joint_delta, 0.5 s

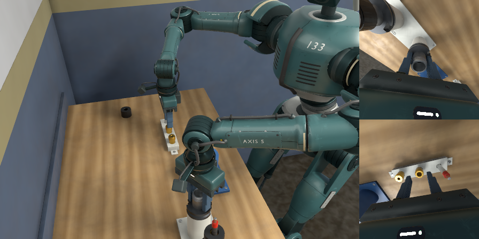R joints 88 52 -100 107 -94 79 -109, 440 -231 73, 0 0 -100, -27 -96 0, 40. L joints 102 30 -110 75 104 -79 60, 554 183 140, -1 0 -100, 31 -95 0, 36. Torso joints 395. Base. Camera 815 621 761, -36 -72 -59, -89 46 -3

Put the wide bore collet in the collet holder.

R501503500504499500501500 L517504514505505477464464
